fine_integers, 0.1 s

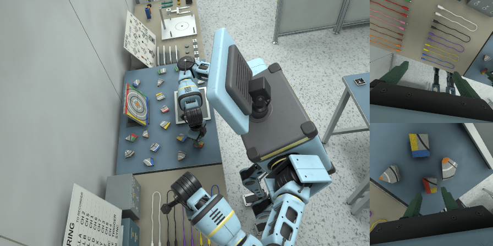R 332 -174 919, 0 0 -100, -63 -78 0, 48. L 418 271 1172, -1 0 -100, 0 -100 0, 110. Base. Camera 372 616 2158, 1 -59 -80, -97 19 -15
33238,-17359,91853,-29620,10457,-23,4801,41827,27119,117232,31409,1,-101,11000,0,0,0

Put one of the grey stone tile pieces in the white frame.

33204,-17262,90179,-29630,10459,-10,4802,41829,27110,117226,31411,-1,-102,11000,0,1,0
